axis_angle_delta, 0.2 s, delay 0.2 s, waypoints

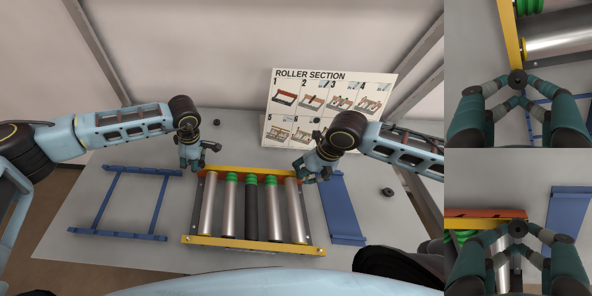R 353 -306 95, 0 1 -100, -17 -99 -1, 23, tips 18 -20 130, 19 20 131, -19 5 127, -19 -5 127. L 444 46 96, 0 0 -100, -93 37 0, 23, tips 19 19 130, 19 -20 131, -19 -4 126, -19 6 126. Base. Camera 126 -10 612, 58 -6 -81, -11 -99 0

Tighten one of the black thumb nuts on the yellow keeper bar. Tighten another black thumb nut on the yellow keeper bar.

right position: 0.0 0.1 0.0; rotation: 0.08 -0.04 -1.00 0.6; gripper: 0.8; thumb: 0.2 2.0 -0.8; index: -0.2 -3.2 -1.6; middle: 0.0 -1.6 -1.0; ring: 0.0 1.6 -0.9
left position: 0.8 -0.5 0.0; rotation: -0.01 0.01 -1.00 29.7; gripper: 0.9; thumb: -0.1 -2.3 -0.9; index: -0.2 3.6 -2.0; middle: 0.0 1.8 -1.1; ring: 0.0 -1.9 -1.1
base: 0.0 0.0 0.0
